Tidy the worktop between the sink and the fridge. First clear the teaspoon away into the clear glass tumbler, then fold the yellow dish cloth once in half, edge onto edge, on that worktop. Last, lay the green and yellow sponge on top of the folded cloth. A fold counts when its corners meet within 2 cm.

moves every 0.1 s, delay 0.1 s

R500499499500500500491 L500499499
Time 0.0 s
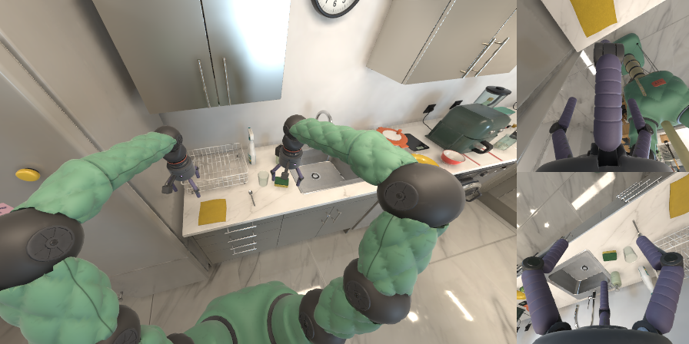C548 R535634368500600500403500476102e568552289 L438635355500600500597500524102e430555270

R496507501500502500500
R489520506500504500481
R481537511500507500500
R475550516500509500475
R471559519500511500500
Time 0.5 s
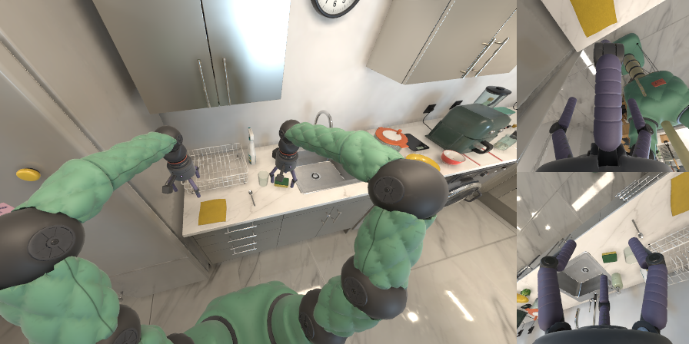C548 R531641371500600500402500480078e566554293 L438635355500600500597500524102e430555270

R469563520501512500490 L499498498
R468565521501513500500
R468566521501513500486 L500498498
R467566521501513500500
R468566521501513500487
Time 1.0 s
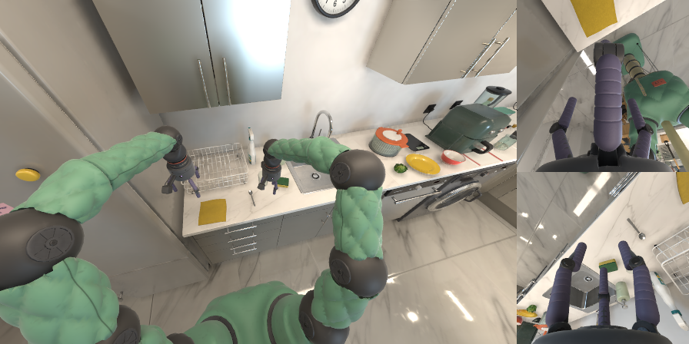C548 R519668379500600499400500498051e557563310 L438635355500600500597500524102e431555270

R468566521501512500500
R468566521501512501491
R470565520501511501500
R473564518502511501496
R478563514501509500500
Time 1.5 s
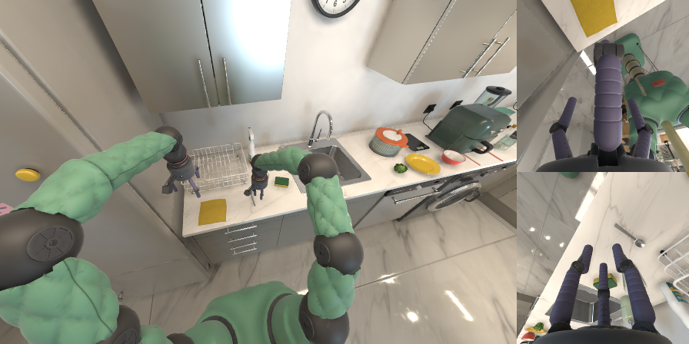C548 R506695388500600499401500514033e545580327 L439635355500600500597500524102e431555269

R483562511501507500500
R488557508501505500500
R493550505
R496536502
hold
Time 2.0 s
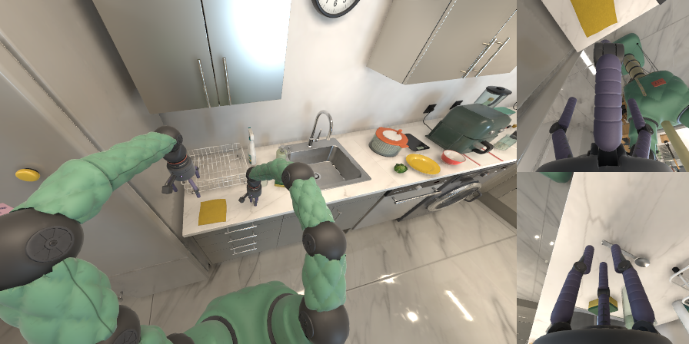C548 R500719392500600499403501523031e537599337 L439635355500600500597500524102e431555269

hold
R501500499
hold
hold
hold
hold
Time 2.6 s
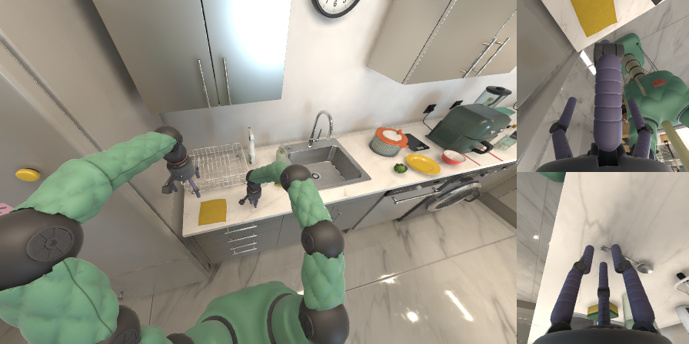C548 R500723392500600500403500523031e537603339 L439635355500600500597500524102e431555269

R500497499
hold
R501497498
hold
hold
R500498499
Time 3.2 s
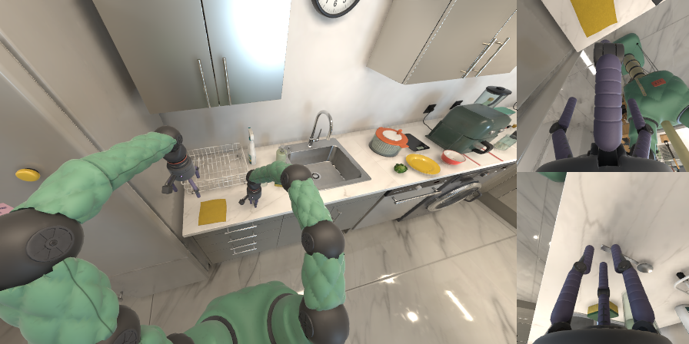C548 R500722392500600500403500523031e537602338 L439635355500600500597500524102e431555269

hold
R500499498
R500504495
R499509491501499500500
R499513491501498500500
R500514493500498500485
R500511496
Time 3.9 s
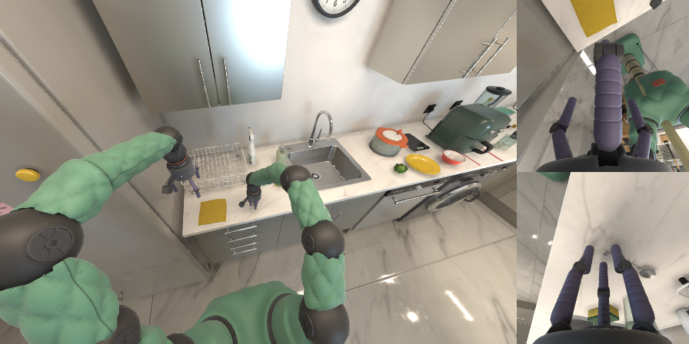C548 R500725390500600500402500522031e536603338 L439635355500600500597500524102e431555269

R500508498500500501469
hold
R501501499
R501501499500500500500
hold
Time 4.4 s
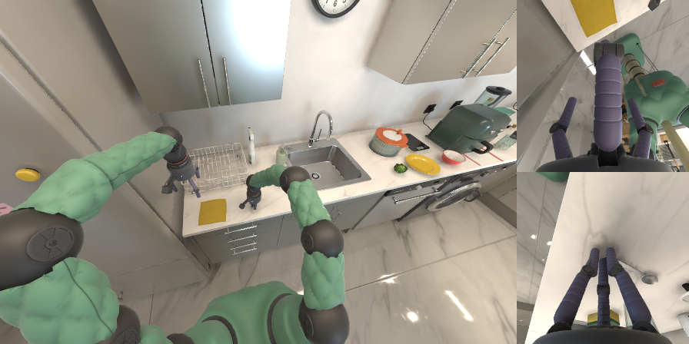C548 R500728390500600500402500521013e536605339 L439635355500600500597500524102e431555269

hold
hold
hold
R495489497497505503500
R490476496493512506500
R482457497488520511500
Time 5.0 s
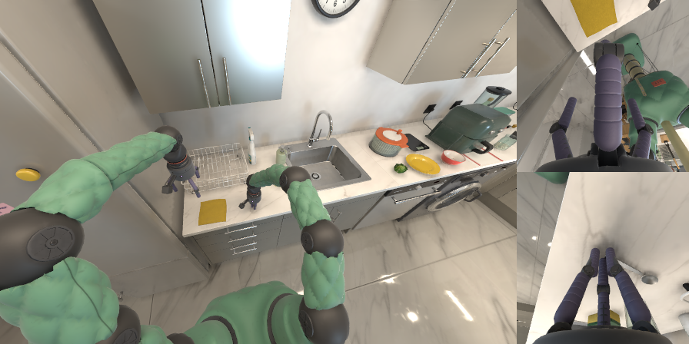C548 R499727390498600499403499524012e536605339 L439635355500600500597500524102e431555270

R477444498485527514500
R475439503482531517500
R476439508481534519500
R480443516480535520500
R484447521480535520500
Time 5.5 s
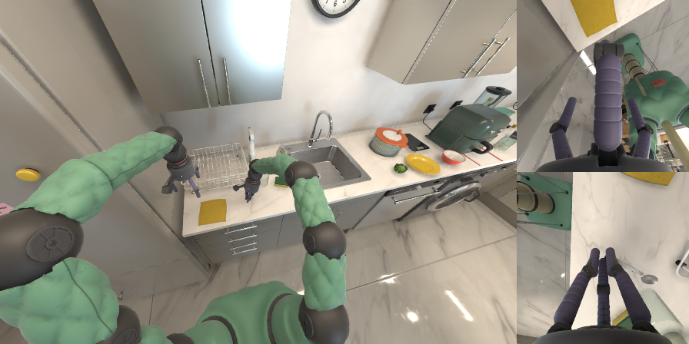C548 R490706391475595483421490561012e540598338 L439635355500600500597500524102e431555269

R489452527480535520500
R494456531480535520500
R499460536480536520500
R504463540480536520500
R510468543480535520500
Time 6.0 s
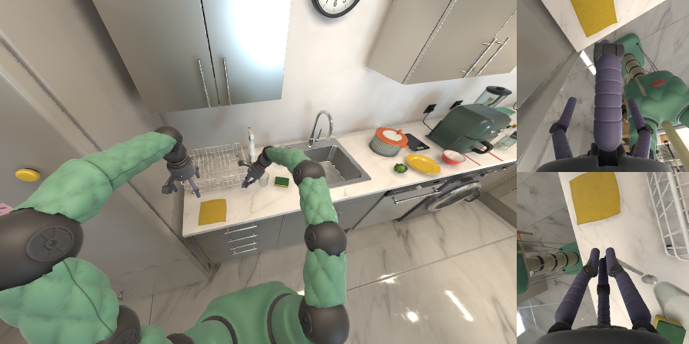C548 R486688403441578479463496593012e547600340 L439635355500600500597500524102e431555269

R514471546480535520500
R519475548480535520500
R523477549480536519500
R528480550481536519500
R531483549481535519500
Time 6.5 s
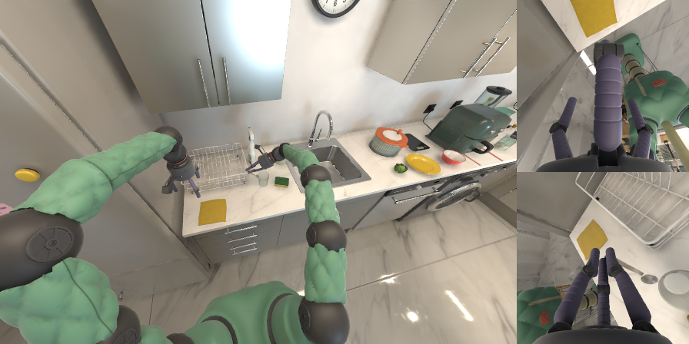C548 R493678422416554496509521597012e555609344 L439635355500600500597500524102e431555269

R532486545483533517500
R529489538485528515500
R520493524490519510500
R511496512
hold
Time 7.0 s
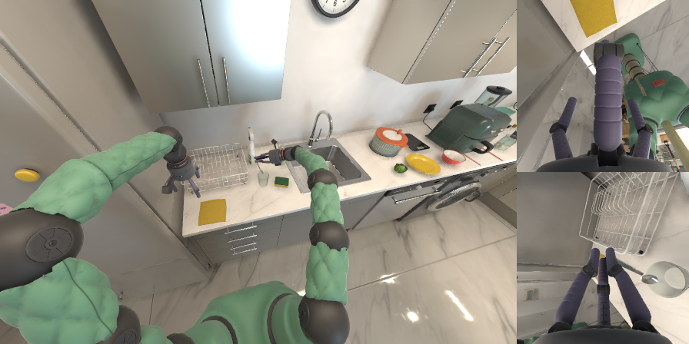C548 R504674438410538521537545581012e562615345 L438635355500600500597500524102e430555269

hold
hold
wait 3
R498498497
hold
hold
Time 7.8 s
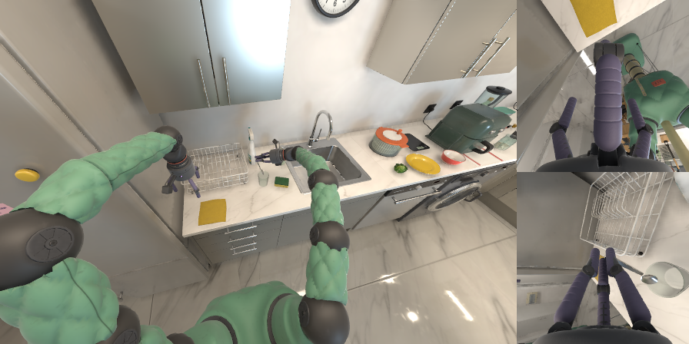C548 R504674439410537522539546580012e563615345 L438635355500600500597500524102e430555269

hold
hold
R501512497
R503526497
R505542496
R507548497
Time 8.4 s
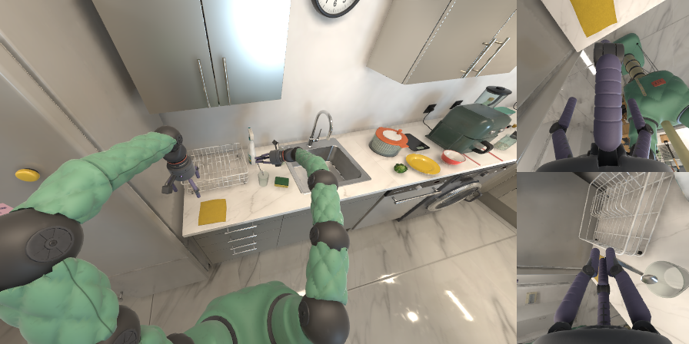C548 R504677438410538522539546580012e563617345 L438635355500600500597500524102e430555269

R507549496
R506545496
R505537497
R504529497500500500510
R503518498
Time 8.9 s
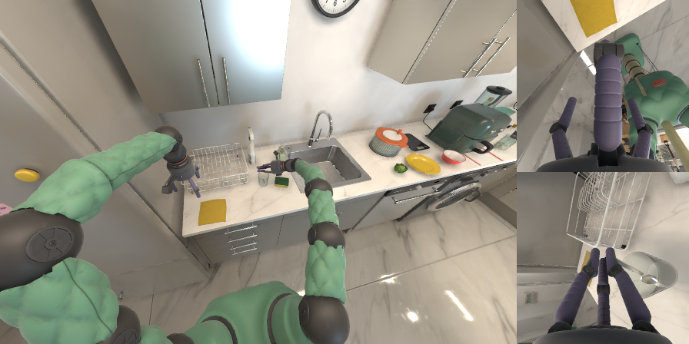C548 R507698438410537522538546580012e563634347 L438635355500600500597500524102e430555269

R501509497
hold
hold
hold
hold
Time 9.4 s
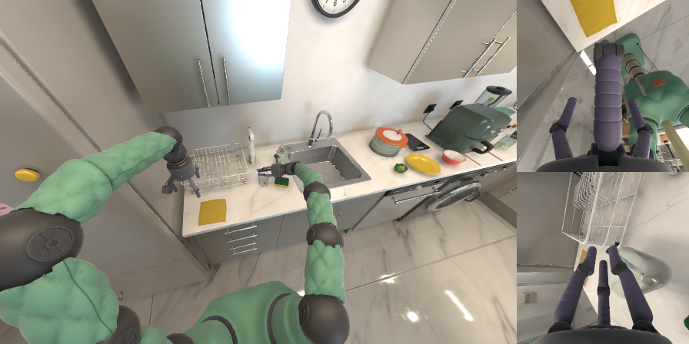C548 R508702437410537522538546580022e563636347 L438635355500600500597500524102e430555269

hold
R509490496 L503512504501489500493
R520482493 L506527510501478501485
R535472485 L511545517502465501500
R543468475 L514554522502457502477
R541473457500500499500 L515560524503453502500
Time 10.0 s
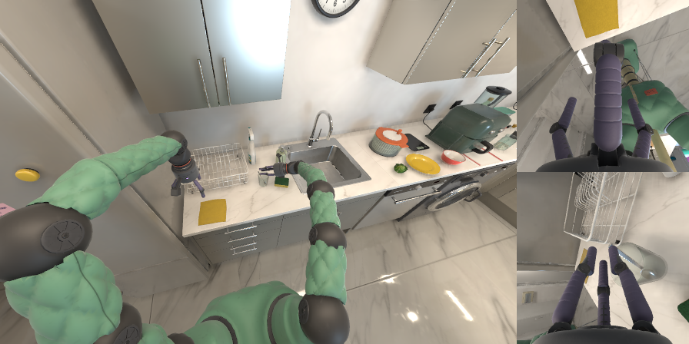C548 R513698436410537522538546580022e567631346 L440642358499600500591500542101e431557273

R534483442499500498512 L515561525503451502481
R528496440498500491500 L515563525503450502500
R525506449497499482526 L515563525503449502491
R524513474496498474500 L515564526504449502500
R522517497496498468536 L516565526504449502491
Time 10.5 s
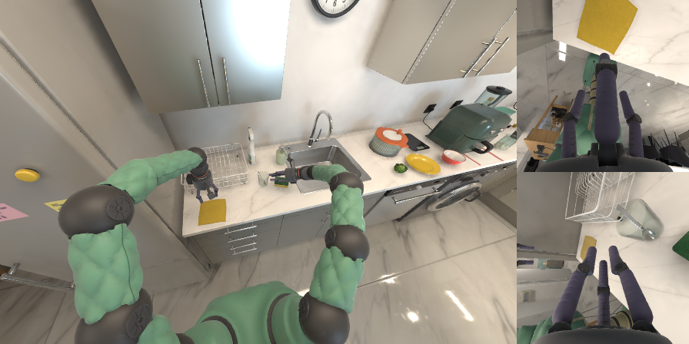C548 R528693416415547522544543579033e579605335 L447670370495600501536501593063e436571294

R520518518495498465500 L516565527504449503500
R519518530496499464517 L516566526503450502493
R518519537496499463500 L514565524503453502500
R518522539496500463520 L513565521503457502497
R518529539496500464500 L510563516503465502500
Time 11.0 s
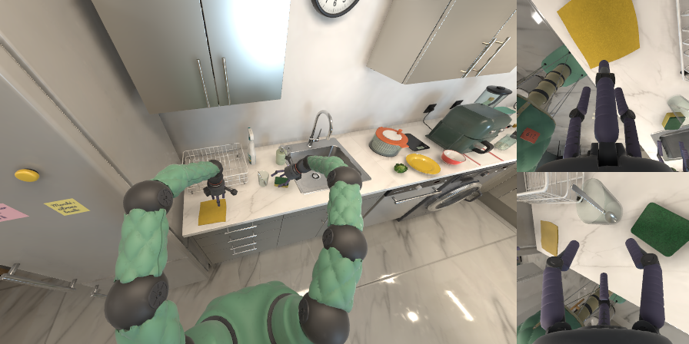C548 R537701423445582516558524578079e570606339 L453697380491600499468498595046e442591310

R517536537497501465508 L508562512503473501500
R513541529498500472500 L505556508502482501500
R508540520499500480500 L503547505502489500500
R504529509 L501531502501494500500
R501515503
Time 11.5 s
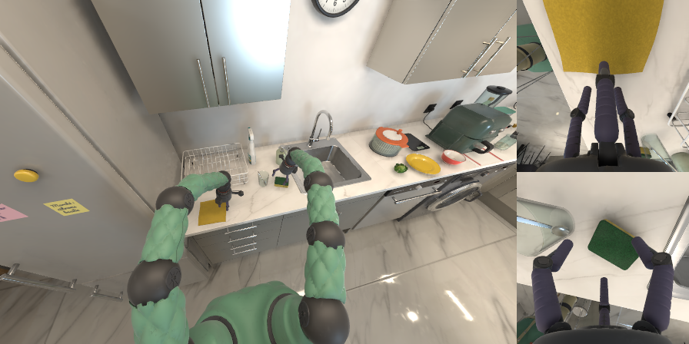C548 R542715435479597511563505578092e559622346 L456720385490599498440495580045e446606317

hold
hold
R499499498
hold
hold
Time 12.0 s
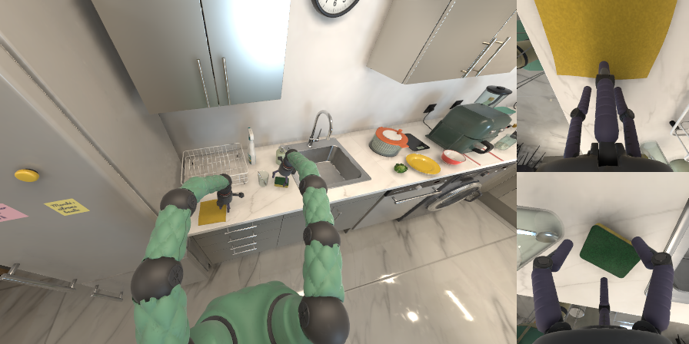C548 R543719437483598512563502578092e557627348 L456724385490599498438495579045e446609318

hold
L499497497
hold
hold
L499498498
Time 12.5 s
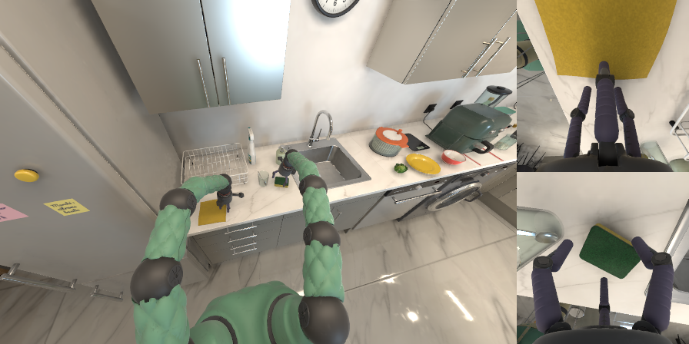C548 R543719437483598512563502578092e557627347 L456723385490599498438495579045e446609318

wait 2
L500502494500503500500
L500506490500506500500
L500511490500506500500
L500512493
L500509496501502500500
